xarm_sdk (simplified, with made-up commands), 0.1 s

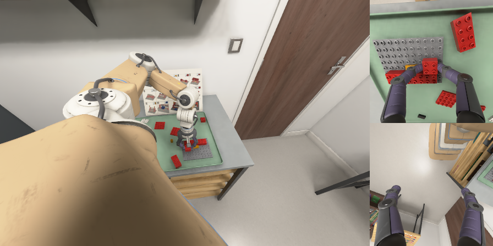R 282 -200 420, 0 0 -100, 0 100 0, 126, tips 0 -74 146, 0 74 147. L 269 376 43, 2 -2 -100, -91 42 -2, 26, tips 0 19 147, 0 -24 148. Base. Head 58 46. Camera 60 70 612, 37 59 -72, 84 -54 0
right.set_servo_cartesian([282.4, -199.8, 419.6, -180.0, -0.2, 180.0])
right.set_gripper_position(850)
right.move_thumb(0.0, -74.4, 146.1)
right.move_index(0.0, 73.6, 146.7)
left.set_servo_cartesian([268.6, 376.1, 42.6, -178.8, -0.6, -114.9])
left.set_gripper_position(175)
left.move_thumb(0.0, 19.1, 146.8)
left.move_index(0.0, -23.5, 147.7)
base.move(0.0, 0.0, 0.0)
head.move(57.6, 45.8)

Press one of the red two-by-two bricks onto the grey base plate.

right.set_servo_cartesian([282.5, -199.8, 419.6, -180.0, -0.2, 180.0])
left.set_servo_cartesian([270.6, 378.7, 40.0, -178.7, -0.6, -114.9])
left.set_gripper_position(72)
left.move_thumb(0.0, 7.0, 142.8)
left.move_index(0.0, -6.0, 141.9)
